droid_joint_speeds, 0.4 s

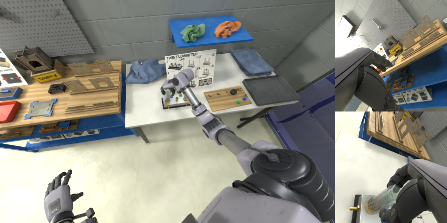R joints 26 20 88 38 -83 -29, 590 -353 955, -1 -2 -100, 85 52 -2, 42, tips 15 18 124, 23 76 125, 5 76 125, -11 40 65, -27 37 59. L joints -21 21 136 2 -49 14, 433 321 1016, 48 6 -88, -88 8 -47, 96, tips 15 12 123, 26 -105 124, 5 -106 125, -16 -106 122, -40 -102 103. Torso joints 520. Base. Head -39 62. Camera 210 -40 1614, 36 -29 -88, -63 -78 0

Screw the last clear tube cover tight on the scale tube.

[0.52, 0.03, -0.80, 0.56, -0.62, -1.57, 0.65, 0.000, 0.011, 0.000, 0.001, -0.012, 0.000, 0.000, -0.013, 0.000, 0.001, -0.001, 0.003, 0.000, 0.000, 0.000, -0.01, 0.00, 0.01, 0.00, 0.00, 0.01, 0.00, 0.000, 0.000, 0.000, 0.000, 0.000, 0.000, 0.000, 0.000, 0.000, 0.000, 0.000, 0.000, 0.000, 0.000, 0.000, 0.000, 0.000, 0.000, 0.000, 0.00, 0.00]
